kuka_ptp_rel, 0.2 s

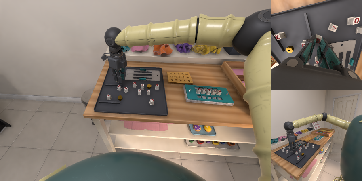R joints 110 -3 78 93 110 77 10, 581 316 895, 0 0 -100, 99 -16 0, 15. Torso joints 505. Camera 125 30 1353, 63 26 -73, 37 -93 0

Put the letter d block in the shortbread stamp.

PTP_REL {A1 1.76, A2 2.38, A3 1.98, A4 0.57, A5 1.60, A6 2.37, A7 -3.84}
GRIP(9.3)
